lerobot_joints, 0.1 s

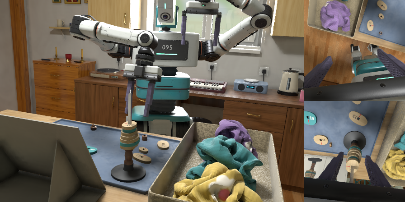R joints 110 28 -106 94 -91 82 91, 543 -147 217, 28 -13 -95, 43 90 0, 61. L joints 127 31 -70 105 -45 115 -90, 280 120 455, 0 0 -100, 0 -100 0, 128. Torso joints 401. Base. Camera 1514 -179 514, -96 8 -25, 7 100 4
{"right_j1.pos": 110.0, "right_j2.pos": 27.9, "right_j3.pos": -106.3, "right_j4.pos": 94.3, "right_j5.pos": -90.9, "right_j6.pos": 82.3, "right_j7.pos": 90.9, "right_grip.pos": 48, "left_j1.pos": 126.6, "left_j2.pos": 31.4, "left_j3.pos": -69.7, "left_j4.pos": 105.0, "left_j5.pos": -45.2, "left_j6.pos": 114.7, "left_j7.pos": -90.1, "left_grip.pos": 100, "t1.pos": 401.2, "forward.pos": 0.0, "left.pos": 0.0, "turn_left.pos": 0.0}

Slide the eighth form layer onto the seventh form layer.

{"right_j1.pos": 110.1, "right_j2.pos": 28.6, "right_j3.pos": -106.3, "right_j4.pos": 95.0, "right_j5.pos": -90.9, "right_j6.pos": 82.4, "right_j7.pos": 90.8, "right_grip.pos": 48, "left_j1.pos": 126.7, "left_j2.pos": 31.4, "left_j3.pos": -69.7, "left_j4.pos": 105.0, "left_j5.pos": -45.2, "left_j6.pos": 114.7, "left_j7.pos": -90.1, "left_grip.pos": 100, "t1.pos": 401.2, "forward.pos": -0.1, "left.pos": 0.0, "turn_left.pos": 0.0}
